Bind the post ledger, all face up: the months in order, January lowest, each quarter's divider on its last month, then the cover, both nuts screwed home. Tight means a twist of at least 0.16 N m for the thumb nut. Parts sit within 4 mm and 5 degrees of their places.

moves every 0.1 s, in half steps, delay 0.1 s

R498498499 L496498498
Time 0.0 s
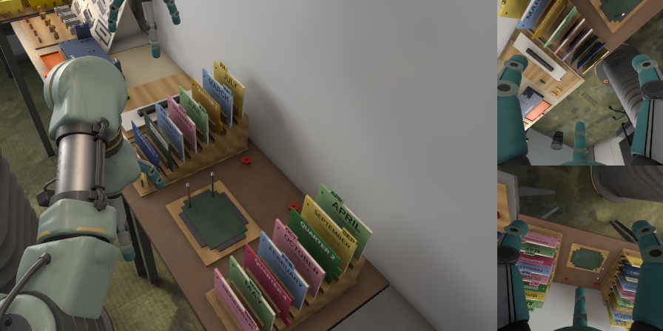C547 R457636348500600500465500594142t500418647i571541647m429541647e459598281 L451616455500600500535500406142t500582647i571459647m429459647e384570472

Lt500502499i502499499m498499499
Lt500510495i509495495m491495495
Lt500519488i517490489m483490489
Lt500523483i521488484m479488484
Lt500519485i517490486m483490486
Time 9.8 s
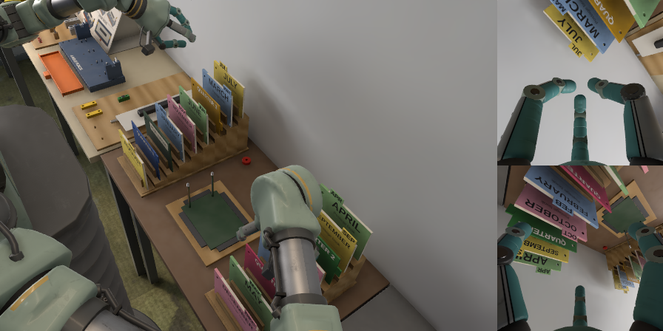C547 R525657359510589545427476564139t500423646i567539646m433539646e517604264 L468635485564566539434573483018t500521645i513492644m487492644e368625472

R484476434441402493500 L441602404438470576500m499499501
R492472445453418497500 L444574419452474570500
R495474457463436497500 L451550438464480558500
R498482472477460497500 L466528461479486539500
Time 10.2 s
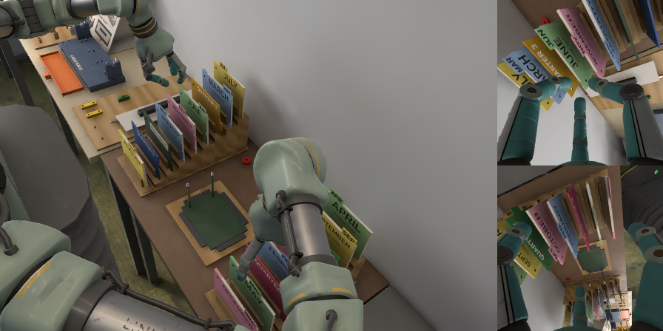C547 R520656347500599510402498517139t500423646i567539646m433539646e520598270 L458656468525596513419528449028t500522647i518489646m481489647e377620474

R498488486487478498500 L479512479
hold
L496498496
hold
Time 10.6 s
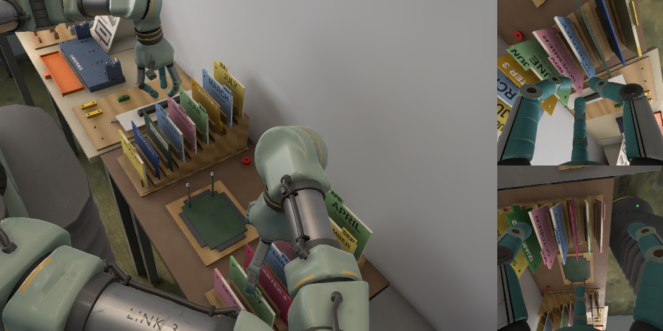C547 R520654343500600500400500500139t500423646i567539646m433539646e522596273 L454660463508600505419509443028t500522647i519489646m481489647e381616475

R498498499
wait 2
R496498498 L496496498
R495496497
hold
L496496498
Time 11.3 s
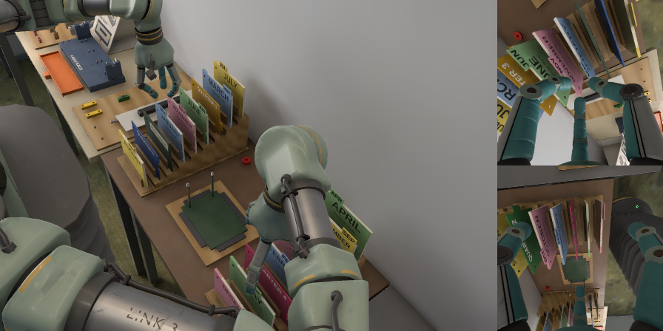C547 R520654343500600500400500499139t500423646i567539646m433539646e522596273 L453660463507600505419509442028t500522647i519489646m481489647e382616475

hold
hold
L498516499
L500540500
L500570500500502500500
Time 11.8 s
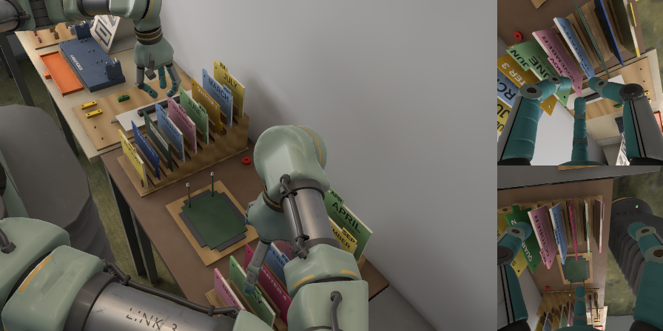C547 R520654343500600500400500499139t500423646i567539646m433539646e521596273 L453660463507600505419509442028t500522647i519489646m481489647e381616475

L500588500
L500588500
L500576500e499558475
L498556499e502546479
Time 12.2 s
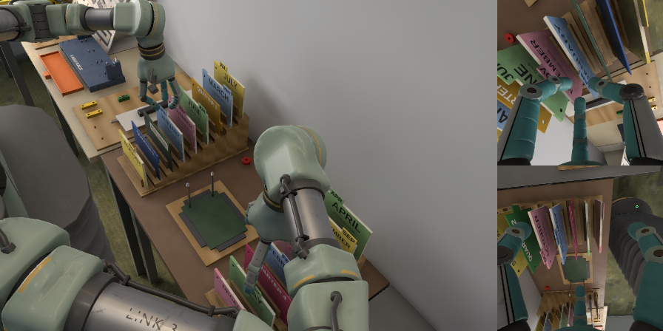C547 R520654343500600500400500499139t500423646i567539646m433539646e521596273 L454672463507600505418509443028t500522647i519489646m481489647e381624472

L498540499500500500500
hold
L498510499
hold
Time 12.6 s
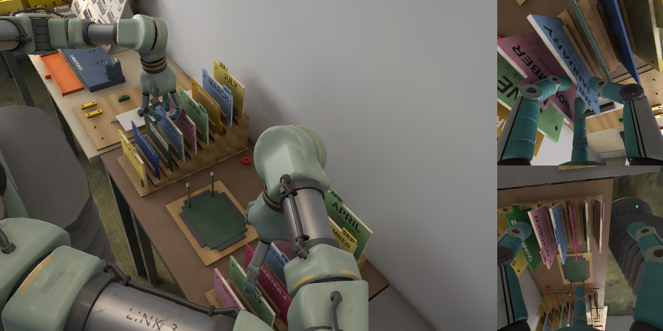C547 R520654343500600500400500499139t500423646i567539646m433539646e521596273 L454680463507600505418508443028t500522647i519489646m481489647e380630469

hold
hold
R497498501 Lt500495500i497502500m504503500
Lt500494500i496502500m505503500
R496498503 Lt500494500i496502500m505503500
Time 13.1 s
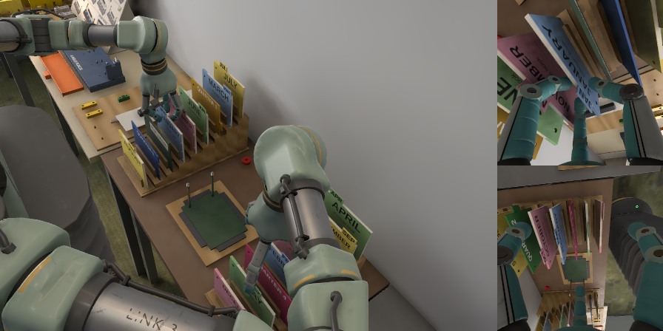C547 R520654343500600500400500499139t500423646i567539646m433539646e522596273 L454680463507600505418508443026t500521647i518489647m481489647e380630469

R496498503 Lt500494500i496502500m505503500
Lt500494500i496503500m505503500
R496496503 Lt500494500i496503500m505503500
R496496503 Lt500499499i496503500m501501499
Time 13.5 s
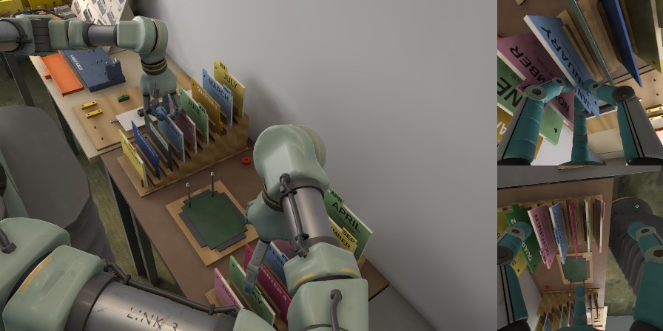C547 R520654344500600500400500500139t500423646i567539646m433539646e522596273 L454680463507600505418508443013t500513647i514492647m487493647e380630469

R496496504 Li495503500
Li494504499
R496498503 Li494504499
R495498502 Li494504499
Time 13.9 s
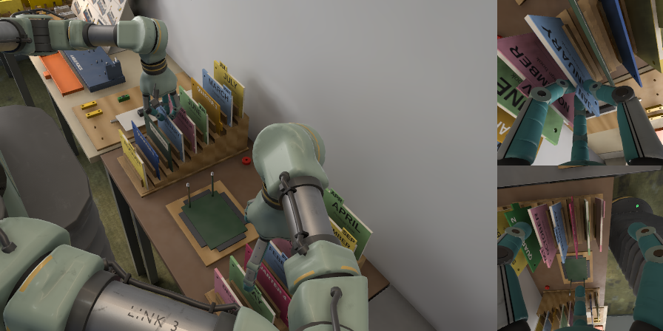C547 R520654344500600500400500500139t500423646i567539646m433539646e522596274 L454680463507600505418508443010t500513647i510494648m488493647e380630469

R495498502 Lt500493497i492505495m507504497
R494498504 Lt500483491i481512485m519511488
R493498505 L498492499t500475484i473517474m528516478
R489496513506492496500 L498476499t500474483i473518473m527516477
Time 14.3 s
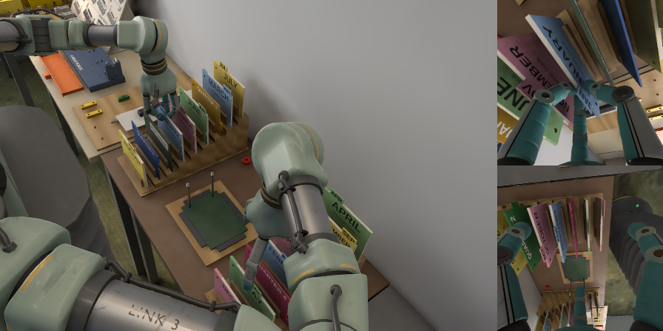C547 R519654345500600500400500500139t500423646i567539646m433539646e522596274 L454680463507600505418508443003t500512647i504495646m492495645e380630469

R480494522511484492500 L499452497i473518475
R465490543521470484500 L505418489
R449486562529460477500 L513388478
R437484578537450471500 L527364460500498500500
